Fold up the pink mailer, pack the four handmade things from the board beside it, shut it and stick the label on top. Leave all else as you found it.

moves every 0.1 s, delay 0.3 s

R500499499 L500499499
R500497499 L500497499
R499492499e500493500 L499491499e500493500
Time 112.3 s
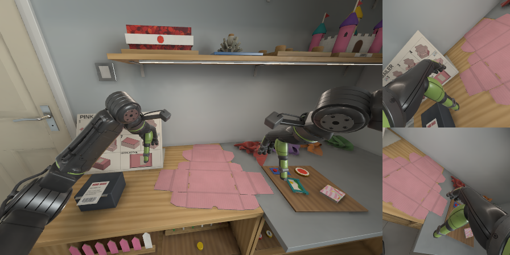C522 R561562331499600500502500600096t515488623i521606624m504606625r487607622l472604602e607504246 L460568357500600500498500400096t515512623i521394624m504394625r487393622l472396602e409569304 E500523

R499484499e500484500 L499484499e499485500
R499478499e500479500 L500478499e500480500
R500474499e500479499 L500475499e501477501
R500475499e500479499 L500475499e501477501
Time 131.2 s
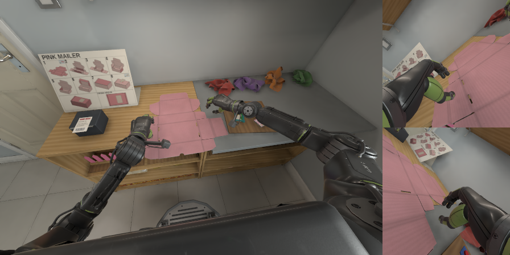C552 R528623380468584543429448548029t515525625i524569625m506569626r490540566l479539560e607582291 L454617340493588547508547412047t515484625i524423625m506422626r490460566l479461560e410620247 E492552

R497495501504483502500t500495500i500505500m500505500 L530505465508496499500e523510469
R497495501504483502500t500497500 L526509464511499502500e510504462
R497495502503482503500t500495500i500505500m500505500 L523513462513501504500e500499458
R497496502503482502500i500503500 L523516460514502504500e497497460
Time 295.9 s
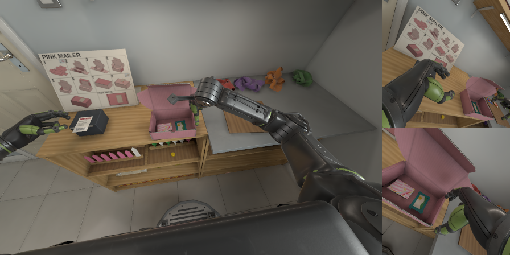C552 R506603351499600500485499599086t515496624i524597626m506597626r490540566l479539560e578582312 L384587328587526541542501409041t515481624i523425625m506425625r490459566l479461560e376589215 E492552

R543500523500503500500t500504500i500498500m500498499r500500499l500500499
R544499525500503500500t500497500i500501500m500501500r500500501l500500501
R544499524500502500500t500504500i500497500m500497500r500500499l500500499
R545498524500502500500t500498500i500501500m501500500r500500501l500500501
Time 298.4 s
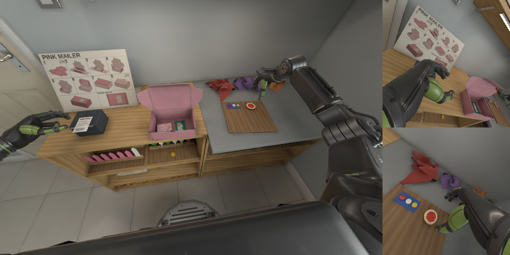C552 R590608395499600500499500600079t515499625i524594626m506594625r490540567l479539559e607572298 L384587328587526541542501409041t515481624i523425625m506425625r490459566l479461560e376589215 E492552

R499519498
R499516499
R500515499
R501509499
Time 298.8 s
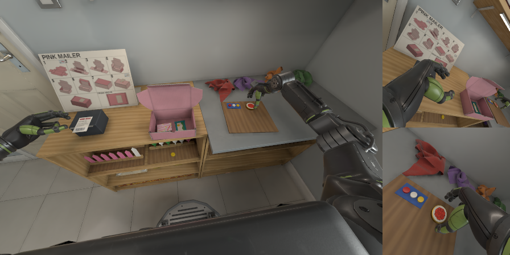C552 R589622394499600500499500600079t515499625i524594626m506594625r490540567l479539559e606577296 L383587328587526541542501409041t515481624i523425625m506425625r490459566l479461560e376589215 E492552

hold
R500500498
hold
Rt500505500i500495500m500494501
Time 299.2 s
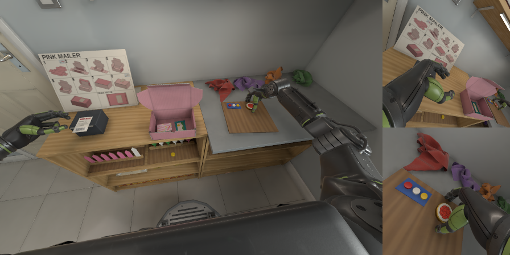C552 R588629394499600500499500600079t515499625i524594626m506594625r490540567l479539559e605580296 L384587328587526541542501409041t515481624i523425625m506425625r490459566l479461560e376589215 E492552

Rt500511500i500489500m500488501
Ri500489500m500488500
R501500499t500502500i500501500m500498500
Rt500504500i500499500m500498500r500500499
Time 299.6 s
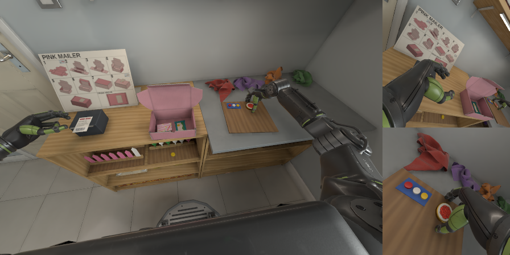C552 R588629394499600501499499600078t515501625i524593626m506594625r490540567l479539559e605580295 L384587328587526541542501409041t515481624i523425625m506425625r490459566l479461560e376589215 E492552

Rt500511499i500494499m500495499r500500497l500500498
Rt501518498i499489499m500491498l500500497
Rt501517497i499490499m500490498r500500497
Rt501513498m500492499r500500497l501500497
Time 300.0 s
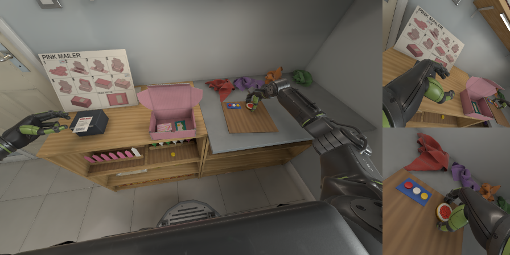C552 R588629394499600500499500600062t515509625i524586626m506585625r490540566l479539559e605580296 L384587328587526541542501409041t515481624i523425625m506425625r490459566l479461560e376589215 E492552

Rt500509499i500495500r500500497
Rt500515498i500492500m500490499r500500497l501501498
Rt500516498r500500497l500500498
Rt500518497i499491499m500489498l500500498
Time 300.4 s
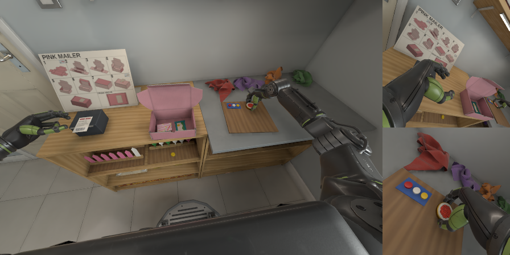C552 R588629394499600500499500600050t516516624i523579625m506581625r490540562l479539556e605580296 L384587328587526541542501409041t515481624i523425625m506425625r490459566l479461560e376589215 E492552

R500499499r500501497l500500498
R500494499
R500487499
R501478500t501518497r499501499l500501499
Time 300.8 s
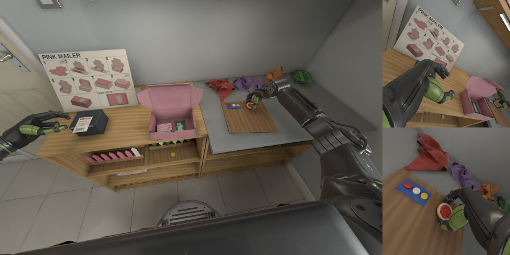C552 R588629394499600500499500600049t515515624i524578626m506581625r491540559l479539553e605580296 L384587328587526541542501409041t515481624i523425625m506425625r490459566l479461560e376589215 E492552

R501472499e505487502
R501466499
R501465499r500502499l500501500
R500476499
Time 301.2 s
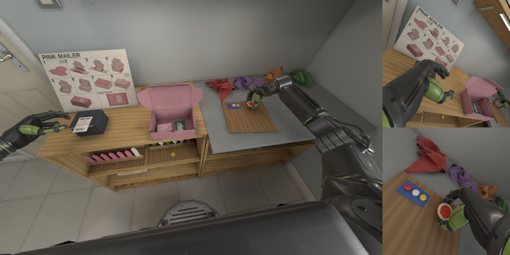C552 R588622394499600500499500600049t515515624i524578625m506581625r490541557l479540552e607576296 L384587327587526541542501409041t515481624i523425625m506425625r490459566l479461560e376589215 E492552

hold
hold
hold
hold
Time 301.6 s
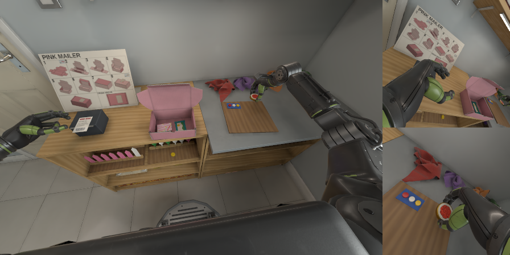C552 R588611394499600500499500600049t515515624i524578625m506580625r490543556l478541551e607573297 L384587328587526541542501409041t515481624i523425625m506425625r490459566l479461560e376589215 E492552

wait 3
R484493488500499500500
R467487477
R461484473500498500500
R460487473500498500500
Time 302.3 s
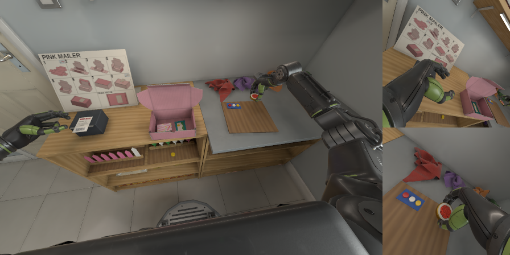C552 R588611393499600500499500600049t515515624i524578625m506580625r490543556l478541551e607573296 L384587327587526541542501409041t515481624i523425625m506425625r490459566l479461560e376589215 E492552

R459492475500498500500
R458495475499498500500
R457497473499497500500e496501504
R458497472
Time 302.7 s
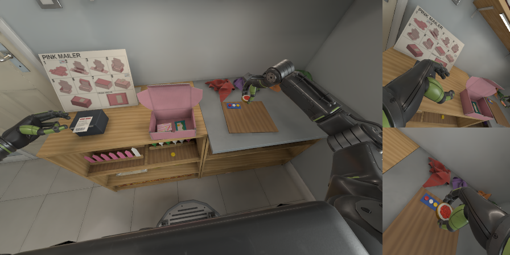C552 R570606382500600501496499600049t515515624i524578625m506580625r490543556l478541551e610573294 L384587328587526541542501409041t515481624i523425625m506425625r490459566l479461560e376589215 E492552

R459496473500498501500
R458495473500497501500
R458496473
R459497473499498500500
